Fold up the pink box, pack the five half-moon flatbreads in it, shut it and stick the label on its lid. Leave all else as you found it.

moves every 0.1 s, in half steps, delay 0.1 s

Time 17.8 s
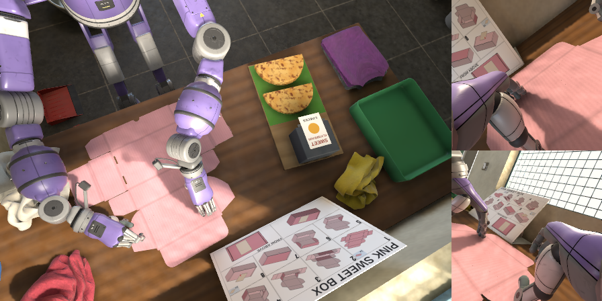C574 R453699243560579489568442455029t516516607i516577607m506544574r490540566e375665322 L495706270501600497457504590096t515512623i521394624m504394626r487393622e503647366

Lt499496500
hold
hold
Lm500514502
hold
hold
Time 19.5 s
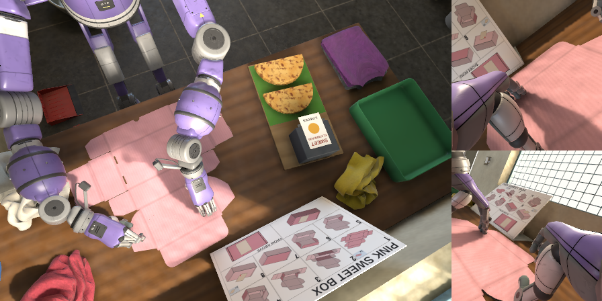C574 R452701243552585491574450455029t516516607i516577607m506544574r490540566e376661320 L496706269501600497456503590096t515513622i521394624m504395625r487393622e502647365

R490518494504500532500 Lm500512503
R490518494503500534500 L500530506
R492516493503498534500 Lm500511503
R494516492504498532500
R498526493504500532500
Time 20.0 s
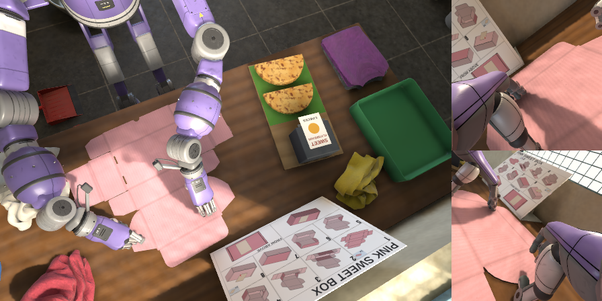C574 R448705242524597493586476455029t516516607i516577607m506544574r490540566e381653316 L496706269502600497457503590096t515513622i521394624m504395625r487393622e502647365

R502536494504500532500 L502532504
R511530493503500524500 Lm500510502
R519516493501500511500 Lm500509502
R517508496 L500532506
R510508498 Lt500495501m501508503
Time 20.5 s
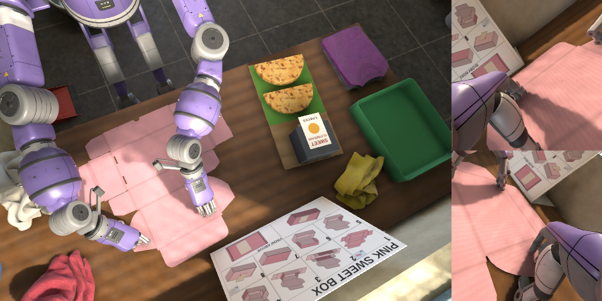C574 R449711241504600496589494454029t515516607i516577607m506544574r490540566e397648317 L496706269502600497457504590096t515513622i521394624m504396625r487393622e502647365

Rt501500500 Lm501507503
hold
Ri500501501 Lm501506502
Rt502501500
hold
Lt501496501m501505502
hold
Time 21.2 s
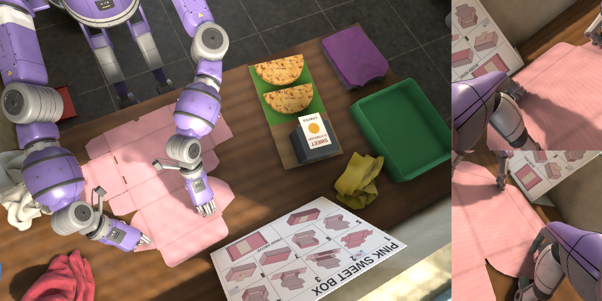C574 R449710241504600495589495454029t515516607i516577607m506544574r490540566e397647317 L496706269502600497456504590096t515512622i521394624m504396626r487393622e502647365

Ri499502501 Lm501504502
hold
hold
Lm501503501
Rt502502499
Lm501502501
Lt501496501
hold
Lm501502502
Rt502502499 Lt502496501
Lm501501502
Rt503502499
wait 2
Lm501500501
hold
Rt503501499
hold
Lm501499501
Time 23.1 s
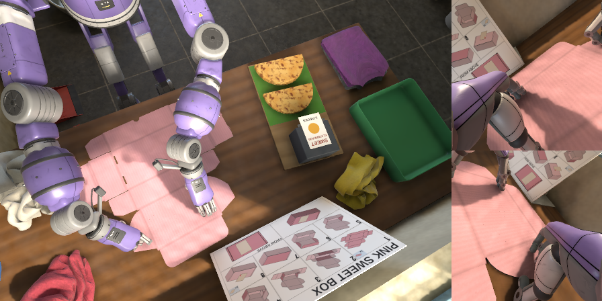C574 R449711241504600495589494455029t516517607i516578607m506544574r490540566e397648317 L496706269501600497456503590096t515511622i521394624m504395625r487393622e502647365

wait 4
Lm501498501
hold
R510508498i499500501
R515508497500500494500 Lt502497501
R515506497499500489500
R514504499500500482500 Lm501498501
R510502501500502476500i500500499 Lm501497501
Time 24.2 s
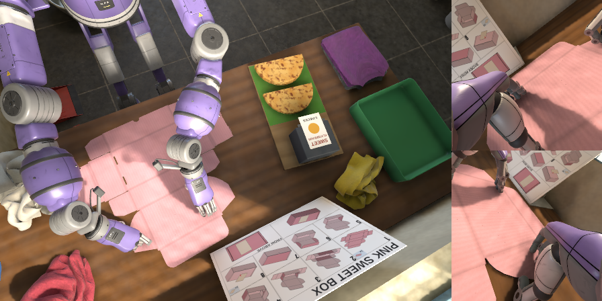C574 R450710241511599494588488455030t516516607i516578608m506544574r490540566e394649317 L496706269502600497456503590096t515511622i521394624m504394625r487393622e502647365

R510502501499500473500
R510502501498500475500t503502498
R510504501
hold
hold
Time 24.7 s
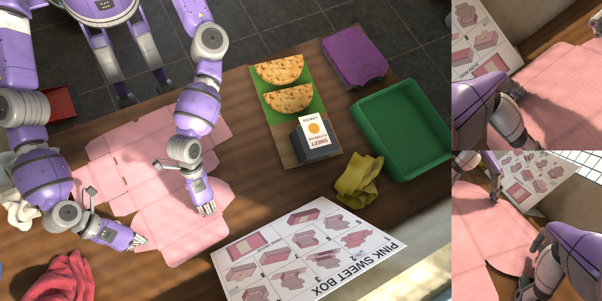C574 R449709241525597493586475455028t516517606i516578607m506544574r490540566e386654317 L496706269502600497456503590096t515511623i521394624m504394625r487393622e502647365

Lt503497501m502497501
hold
Rt504500499 Lm502496501
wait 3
Lm502496500
Rt504499499
hold
Lt502498500m502496500
hold
Lm502496500
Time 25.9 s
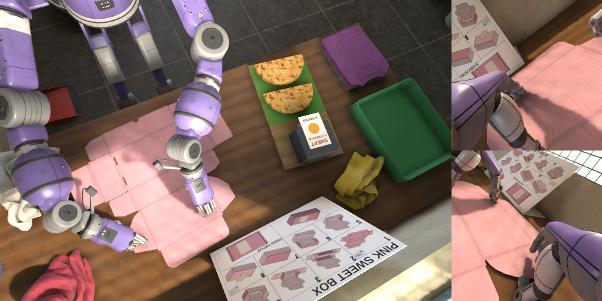C574 R450709241525597493586475455029t516517607i516578607m506544574r490540566e386654317 L496706269501600498456503590096t515510623i521394624m504394625r487393622e502647365

R511506499501500496500 Lt503497501
R508504499500500484500
R507500498500500476500 Lm502496501
R505498497498500472500
R506496500498500469500 Lt502497501
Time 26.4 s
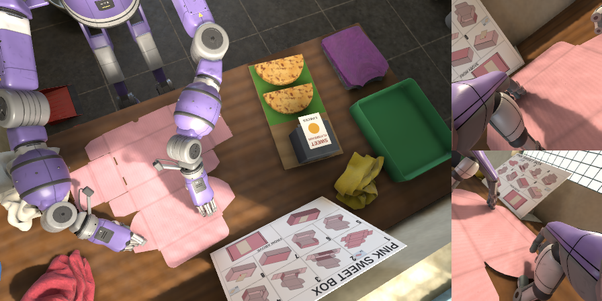C574 R450708241538592492582463456030t517516607i516578607m506544574r490540566e384657318 L496706269501600498456503590096t516511623i521394624m504394625r487393622e502647365

R506496500498500469500t502500499
R507496498498500469500
R511490499499500470500
R516482500498500472500t501501499
R526474504497500485500t501501499 Lt502498500m502495500
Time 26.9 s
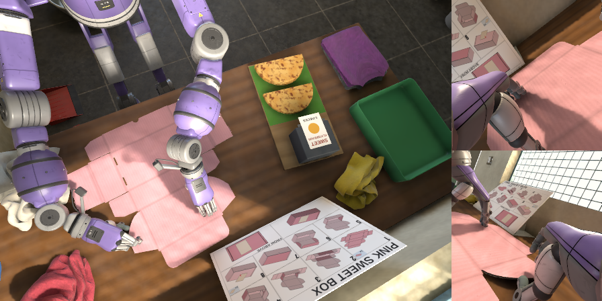C574 R451703241560580491570443457030t517516607i516578607m506544574r490540566e384661320 L496706269501600498456503590096t516510623i521394624m504393625r487393622e502647365

R530472508498502499500
R516484503500502503500t498500500
R506498500 Lm502497500
Lt501498500
hold
Lm502498501
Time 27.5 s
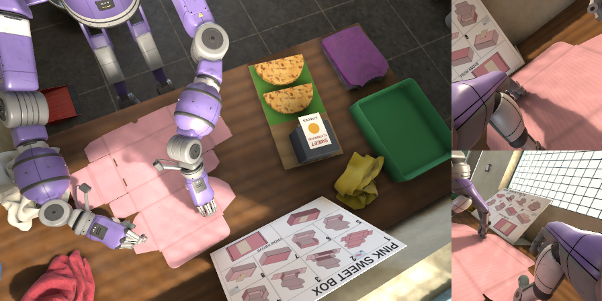C574 R455699243560579490569442457029t516517607i516578607m506544574r490540566e380663321 L496706269501600498456502590096t516510622i521394624m504392625r487393622e502647365

Lt501498501
R501504496 Lt500498501
Lm503499501
R501504496
hold
R501504496
hold
hold
Lm503499501
hold
R501504496
Lt499497500m502500501
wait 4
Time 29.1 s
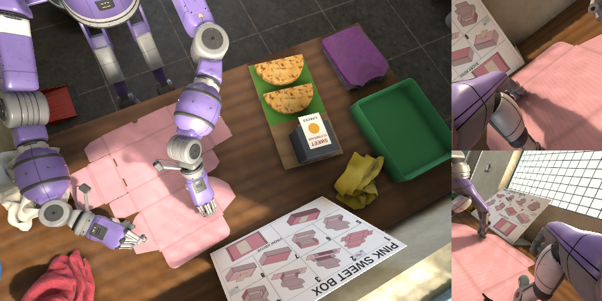C574 R455699242560579490569442457029t516517607i516578607m506544574r490540566e381663321 L496706269501600498456503590096t516510622i521394624m504392625r487393622e502647365

Lm503501502
hold
hold
hold
Lm503502501
hold
hold
hold
Lt499497500
hold
Lm503503502
hold
hold
Lt498497501
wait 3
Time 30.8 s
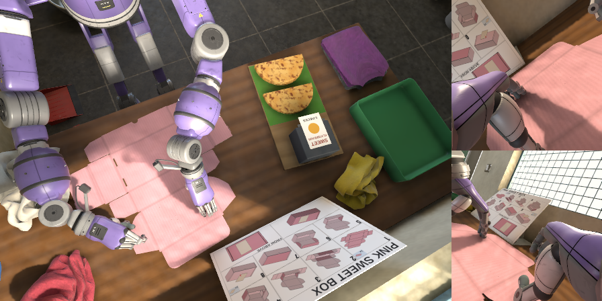C574 R455699242560579490569442457029t516517607i516578607m506544574r490540566e381663321 L496706269501600497455503589096t516511622i521394624m504393625r487393622e502647365

Lm504503501
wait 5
Lm503504502
hold
L496514505
L495480506
L496460505
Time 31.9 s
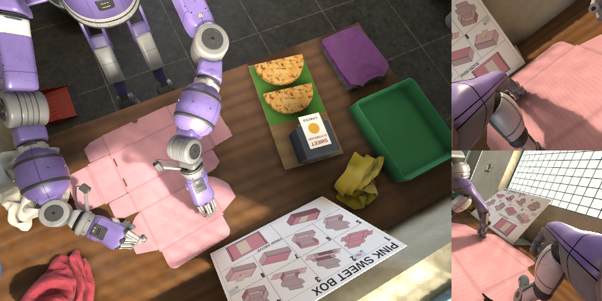C574 R455700242560579491569442457029t516517607i516578607m506544574r490540566e381663321 L496706270501600499455502589096t515509623i521394624m505393626r487393622e503646365

L500464503t500502501m499501500
Lt501504501m497498499
Lm497497499
hold
hold
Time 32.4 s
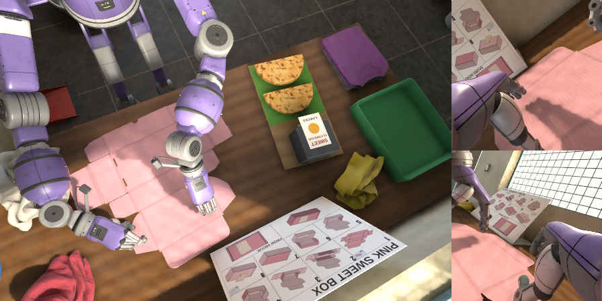C574 R455700242560579491569442457029t516517607i516578607m506544574r490540566e381663321 L496701270500600500456501590096t515511623i521394624m504394626r487393622e504644366

hold
hold
B500499501
B501494503
B503486507
B505478510
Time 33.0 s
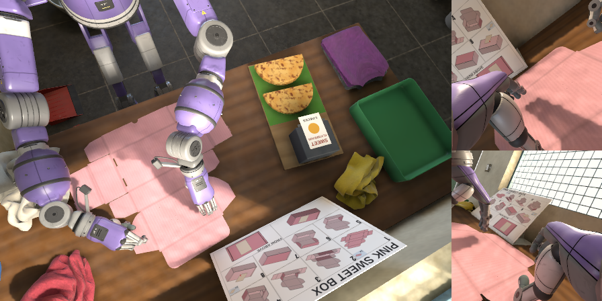C574 R455699241560579491570442458029t516517607i516578607m506544574r490540566e380663319 L495700270500600499455501589096t515512623i521394624m504394626r487393622e502644365

B506473513
B507470515
B507469516
B507469515
B507472513
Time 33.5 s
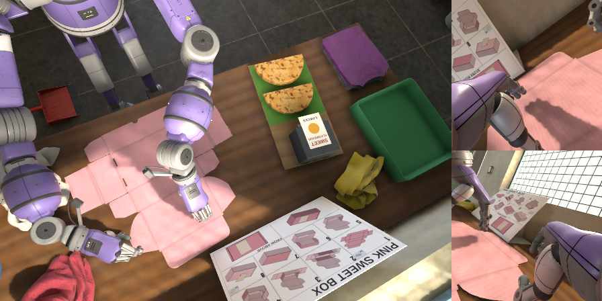C574 R452700233561579495572442462029t516517607i516578607m506544574r490540566e373663307 L491701264500600500451500587096t515512623i521394624m504394626r487393622e493644360

B506477511
B503485508
B501492505
hold
hold
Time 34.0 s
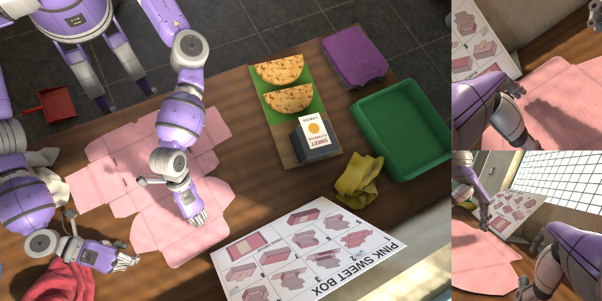C574 R451700229561579496573442464029t516517607i516578607m506544574r490540566e370663301 L489700261500600500448500586096t515512623i521394624m504394626r487393622e488644357

hold
hold
hold
R500500500
hold
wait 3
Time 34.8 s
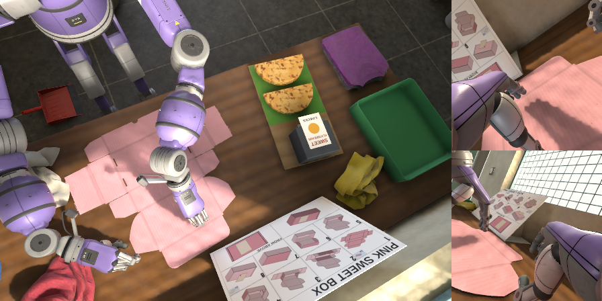C574 R451700229561579496573442464029t516517607i516578607m506544574r490540566e370663301 L489701261500600500448500586096t515512623i521394624m504394626r487393622e489644357

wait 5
R497504510501502514500 L494504498
R496508520501504530500 L488508492
R496510526501504535500 L484508491500502500500
R496510526503504534500 L487508491
R496512526501506533500 L489508491
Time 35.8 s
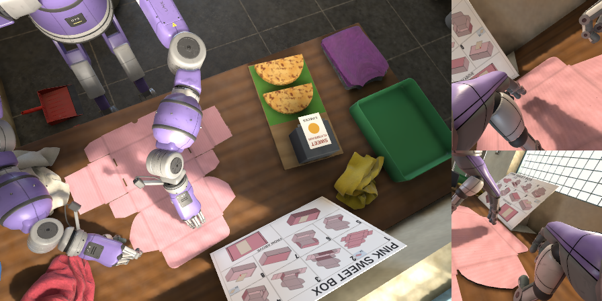C574 R449702234540591496583461461029t516517607i516578607m506544574r490540566e361661299 L486702260500600500449500586096t515512623i521394624m504394626r487393622e486645355

R495512525503506534500 L487508491
R495512525503504534500 L485508493500502500500
R499514523501504533500 L487510494
R500514513500504524500 L494516495
R500514503501502514500 L500524497
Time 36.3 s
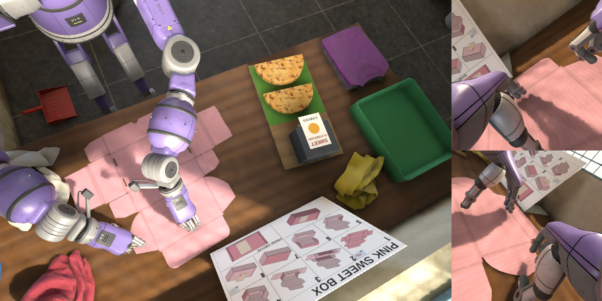C574 R447706240512599495589487457029t516517607i516578607m506544574r490540566e361655297 L483705258500600500450500586096t515512623i521394624m504394626r487393622e482647353

R502516501502500510500 L498528499
R503514500501500508500 L497532503
R503510497500500506500 L499532504
Lm502498501
hold
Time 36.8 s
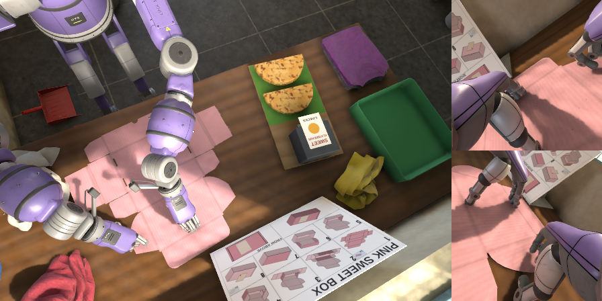C574 R447709240506600496590493456029t516517607i516578607m506544574r490540566e365654297 L483706257502600497449503586096t514512622i521394624m503395625r487393622e481648353

hold
Lt501500500m503497501
hold
R503502497
Lt501499500
Lm503496502
Lt501498500
Lt502497501
Lt502496501m503496501
hold
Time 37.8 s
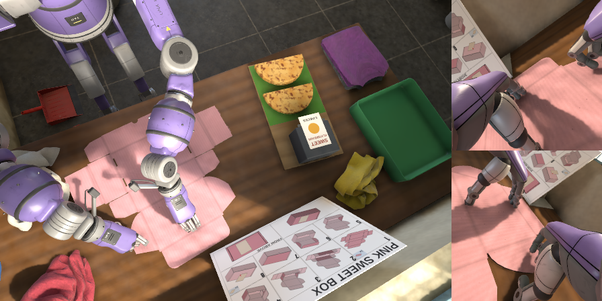C574 R447708240506600495590492456029t516517607i516578607m506544574r490540566e365654297 L483706257502600497449503586096t515512622i521394624m504394625r487393622e482648353

Lm503495501
hold
L499532502
Lm503495500
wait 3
Lm503494500
hold
hold
R505512497
R510520498
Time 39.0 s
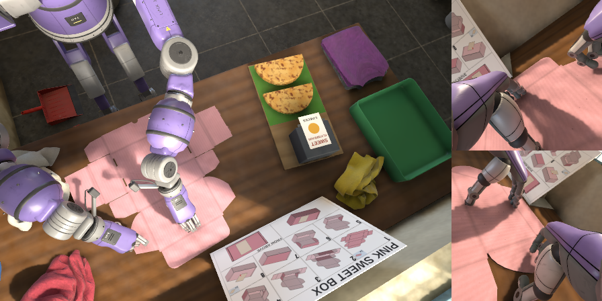C574 R448709240506600495590492456029t516517607i516578607m506544574r490540566e365655297 L483706257502600498449503586096t515512622i521394624m504393625r487393622e481648353

R518516497501500498500
R524506494500500494500
R518500494499500483500
R508498497499500470500e466518505 Lm502497501
R505496497499500465500 Lm502498501
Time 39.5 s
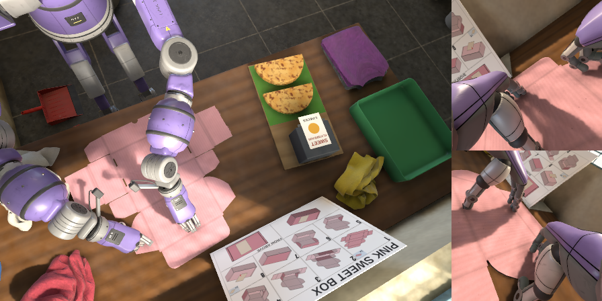C574 R451709240518598495588482456031t516515607i516578607m506544574r490540566e364657298 L483706257501600498449503586096t515511622i521394624m504391625r487393622e481648353

R504498498497500463500 Lm502499501
R506496500497500463500 Lm502500501
R506496500499500465500t501503499 Lm502501501
R507494498499500465500t502503499
R507490501499500465500 Lt503497501m502502502
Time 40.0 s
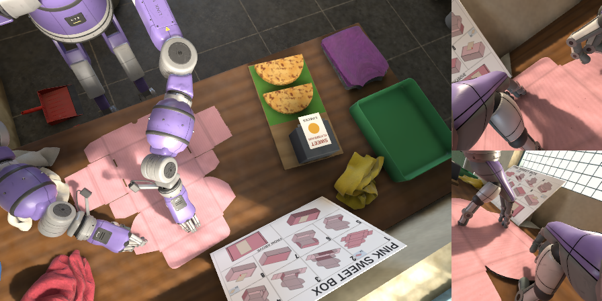C574 R451706240548588493578454458031t515515607i516578607m506544574r490540566e356666302 L483706257501600498449502586096t515511622i521394624m504390625r487393622e481648353

R511486502499500467500 Lm502503502
R516482503499500473500t503503499
R526478507499502486500t503503499 Lm502504502
R532478509500502500500t504503499
R528486508 Lm503506501
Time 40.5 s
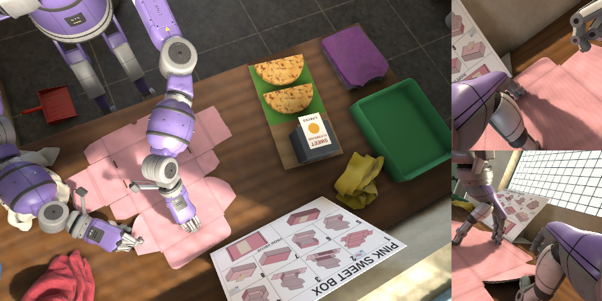C574 R453700241561579491570442458028t515518606i516578607m506544574r490540566e355670305 L483706257502600498449502586096t515510623i521394624m503390625r487393622e481648353

hold
Lm503508501
Rt502499500
Lm503509502
Rt501498501 Lm503510503
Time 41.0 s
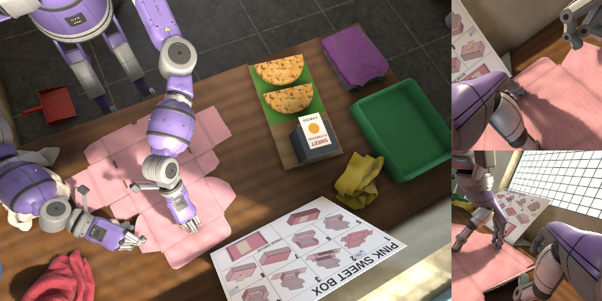C574 R454698242560579491570442458027t518519606i516578607m506544574r490540566e355670304 L484706257501600499449502586096t515510623i521394624m504390624r487393622e481648353

Lm503511503
Rt500497501 Lm503512503
hold
Lm503513503
Rt501498501 Lm503514503
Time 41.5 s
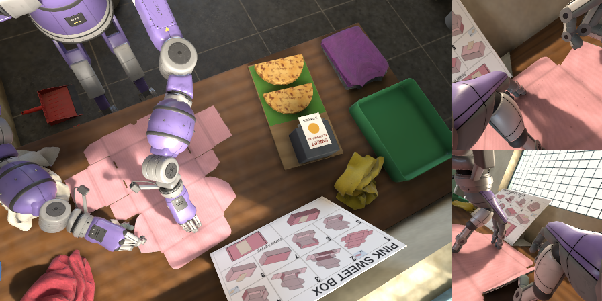C574 R454698242560579491570442458029t516517607i516578607m506544574r490540566e355669304 L484706257501600498449502586096t515510623i521394624m503390624r487393622e481648353

Lm503515503
hold
Lm503516503
hold
Rt502499500 Lt503498500m503517503
Lm503518503
hold
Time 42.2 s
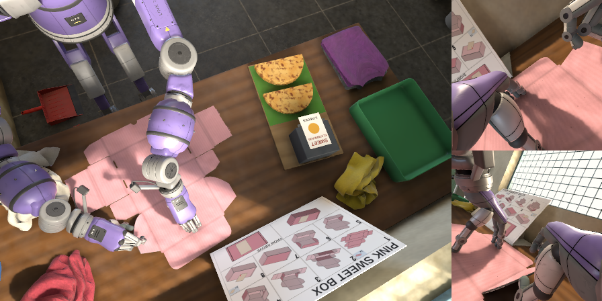C574 R454698241560579491570442458030t515516607i516578607m506544574r490540566e355669304 L484706257501600498449502586096t515511623i521394624m504391625r487393622e481648353

Lt503496501m503518503
Lm503519502
Rt503499500
Lm503519502
Rt503500500
R496512499504498501500t502497502i499502502 L493516508
R464514490510496506500 L494484513505498504500m501517503
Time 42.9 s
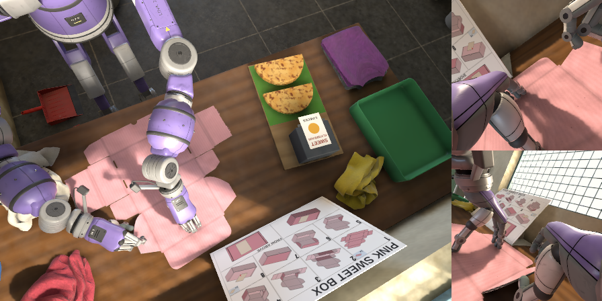C574 R454699242560580493571444458030t517516607i516578608m506544574r490540566e355669304 L483706257502600498450502586096t516510623i521394624m506395625r487393622e482648353

R441508483519496508500t501494505i499503504 L488466526t502498501
R441498489529498509500t499497503 L474470552t499502500m499500500e552486531
R457496500533500507500t498498504i500503505 L463488571502498501500t497504500m498488499
R463498500536500507500 L460498577t497504499m498485498
R463502500536498507500t498497506i500504506 L459502573
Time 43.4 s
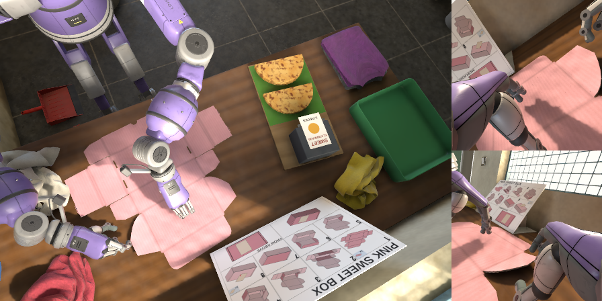C574 R441700240554583515575461446038t516511613i515583614m506544574r490540566e351664302 L476701271500600499448501585096t516511623i521394624m505399627r487393622e494647362

R462500499536498507500t499498504e502472486 L456502573m499495499e531506532
R463500500536500507500t500497504i500503505 L459502573e526502528
R462500499535500509500t500498504i500502504 L460502574
R463500500535500509500t500497505i500503506 L460502574
R466500500536500507500t502497506i500503505 L463502574
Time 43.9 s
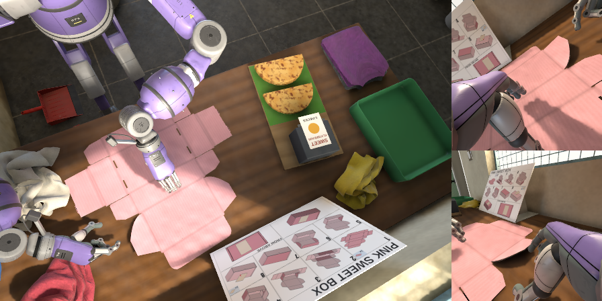C574 R430699241548577543577486438045t515506620i515589622m506544574r490540566e353658298 L465701291500600499448501585096t515512623i521394624m504394626r487393622e501649371

R475502502533506505500t500498503i500503503 L463500574e514506520
R489508504527514505500t500497502i500502501 L460498574e510506516
R502514504523522507500t500496501i500503500 L457498574e507508514
R515518505519530506500t500495501 L457502574e502512510
R522518505515534505500i500503500 L467520564e499518510
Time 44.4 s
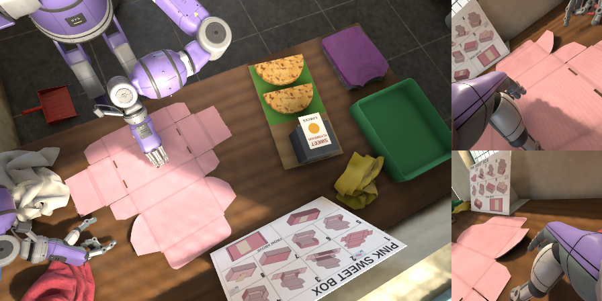C574 R428701242553566553566507425053t516500624i515593625m506544574r490540566e351658298 L454701311500600499448501585096t515512623i521394624m504394626r487393622e504652375

R523516510513532503500t499497500i500503500 L479550540
R519512508510526501500 L489558522
R510508503504514501500 L495536509
R503506500502504501500 L499528507507502501500
Lt501501500
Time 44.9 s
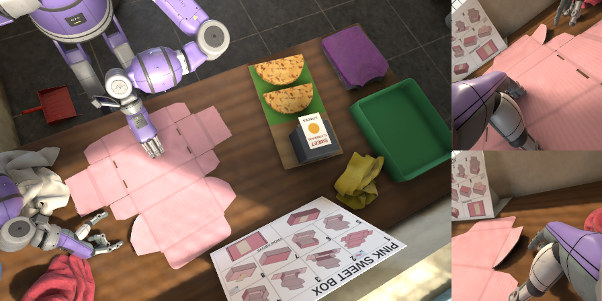C574 R432704244561564547551514415057t515498624i515596625m506544574r490540566e346660300 L451706316501600498448502585096t515511623i521394624m503391624r487393622e503656377

L499528507m501504502
hold
hold
R500498500 Lm501505503
Lt501502499
Lm502506503
